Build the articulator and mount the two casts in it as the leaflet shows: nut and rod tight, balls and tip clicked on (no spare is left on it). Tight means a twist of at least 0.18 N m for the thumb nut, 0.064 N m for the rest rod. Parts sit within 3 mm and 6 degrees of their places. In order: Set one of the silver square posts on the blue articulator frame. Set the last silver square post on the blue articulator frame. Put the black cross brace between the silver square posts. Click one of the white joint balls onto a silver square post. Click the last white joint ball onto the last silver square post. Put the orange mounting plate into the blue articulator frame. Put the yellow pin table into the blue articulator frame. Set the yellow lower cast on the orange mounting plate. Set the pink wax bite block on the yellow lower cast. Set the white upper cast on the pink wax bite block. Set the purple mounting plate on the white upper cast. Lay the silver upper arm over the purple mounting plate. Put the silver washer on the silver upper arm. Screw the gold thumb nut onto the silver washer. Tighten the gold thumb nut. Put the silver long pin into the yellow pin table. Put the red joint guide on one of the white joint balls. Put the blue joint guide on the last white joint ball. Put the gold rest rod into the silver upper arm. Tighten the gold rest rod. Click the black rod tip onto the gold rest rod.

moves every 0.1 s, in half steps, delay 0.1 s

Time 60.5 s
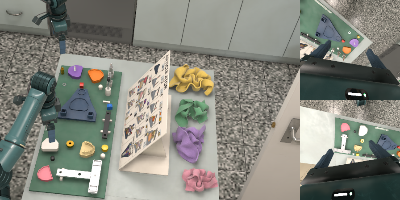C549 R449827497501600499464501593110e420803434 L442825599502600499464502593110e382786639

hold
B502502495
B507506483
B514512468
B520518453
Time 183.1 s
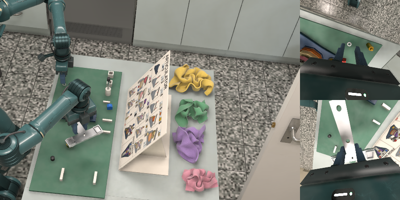C549 R475853516499600499586502551030e425809459 L444878601501600498495502600032e426818673

R488494547500536500500
R486494547500538500500
R484494546500536500500
R484496546500536500500
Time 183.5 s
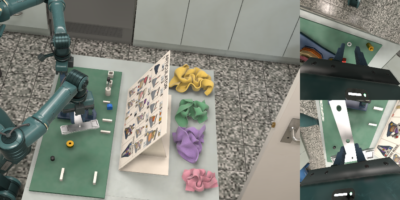C549 R472852526498600499597502526030e428808465 L444878601501600498495502600032e426818673

R486496547500536500500
R488496550502534501500
R494498566502524501500
R497500583500514500500
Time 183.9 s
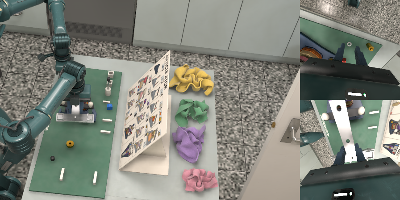C549 R469852537498600500600502502030e433807472 L444878601501600498495502600032e426818673

R498500593498508499500
R499498596501506498500
R499498587501504498500
R499500573501504498500
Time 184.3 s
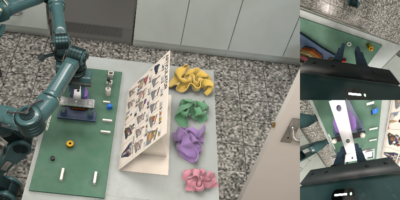C549 R469852557498600500600502497030e438806489 L444878601501600498495502600032e426818673

R499508547
R497516523
R499514506
hold
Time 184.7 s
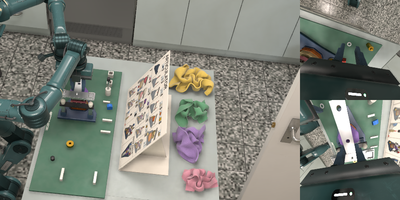C549 R469854563499600500600501496030e439807495 L444878601501600498495502600032e426818673

R500498500
hold
R500498500499502502500
R500500500
R499502502500500500500
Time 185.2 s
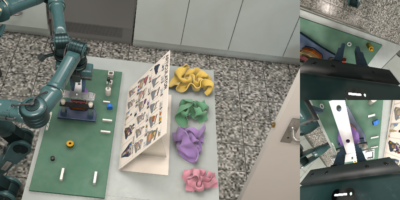C549 R469854563498600500600502495030e439807495 L444878601501600498495502600032e426818673

R498504504
R499506502
R501508503
R502508501
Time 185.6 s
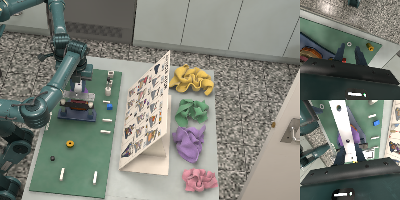C549 R469856564498600500600502496030e439808495 L444878601501600498495502600032e426818673

R500506500
R500506500
R500506500
R500506500
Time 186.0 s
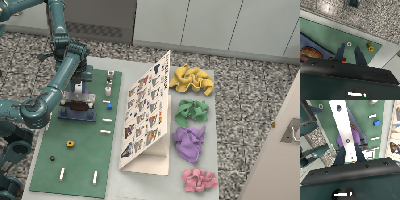C549 R469858564498600500600502496030e440808495 L444878601501600498495502600032e426818673

R497506501
R497506501
R500506500
R500506500
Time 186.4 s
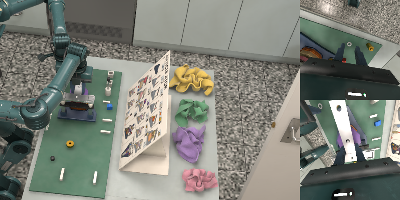C549 R468859564498600500600502496030e440809495 L444878601501600498495502600032e426818673

R500506500
R500506500
R500506500
R500508500
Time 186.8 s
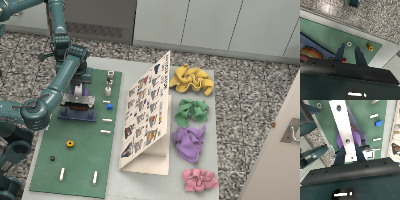C549 R468861564498600500600502496030e440810495 L444878601501600498495502600032e426818673

R500508500
R500506500
R500506500
R500506500
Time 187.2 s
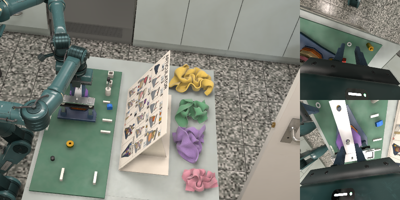C549 R468862564499600500600501496030e440811495 L443878601501600498495502600032e426818673

R500508500
hold
R500500500
hold
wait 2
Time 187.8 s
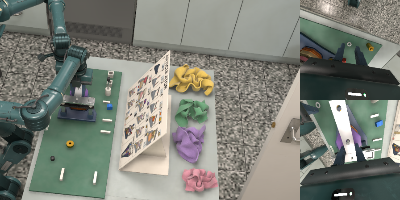C549 R468862564499600500600501496030e440811495 L444878601501600498495502600032e426818673

hold
hold
R500500500500500500515
R499500502500500500512
hold
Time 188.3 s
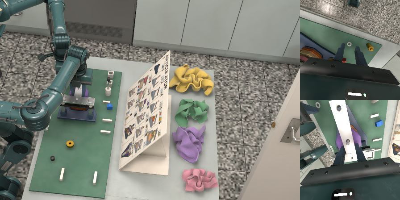C549 R468862564499600500600501496042e440811495 L444878601501600498495502600032e426818673

R500500500
hold
hold
R500480500
R500458496500500500504
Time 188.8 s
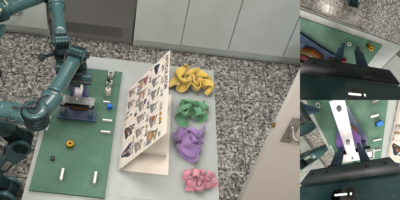C549 R468859564499600500600501496042e440810495 L444878601501600498495502600032e426818673

R498450477500496500500
R496456453500490500500
R496474431500484500500
R495494415499480502500
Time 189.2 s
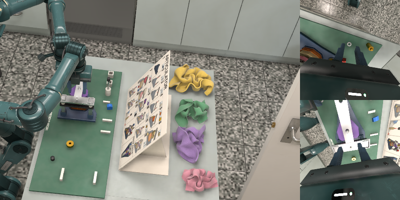C549 R468852555499600500600501502046e438806487 L444878601501600498495502600032e426818673

R492502409499480502500
R491502411500480500500 L500500500500500500494
R491504411500480500500 L500504500
R492506409499480502500 L501508498
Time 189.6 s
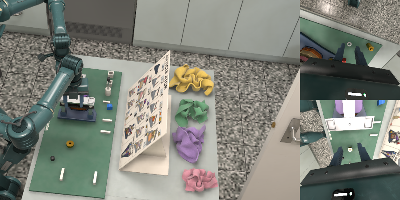C549 R466852536499600500598501518046e431808470 L444879601501600498495502600026e426818673

R492510413499478502500 L501510498
R492520422500478500500 L500512500
R495550451500478500500 L502514501
R500578482500480500500 L503516499
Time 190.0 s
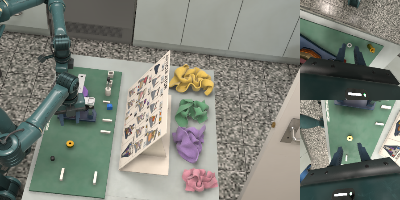C549 R465858520499600500594501533046e424812457 L444881601501600498495502600026e426819673

R502584496499482502500 L501514498
R501570498500484500500 L501512498
R500554500500488500500 L501508498
R499538502500492500500 L502506501
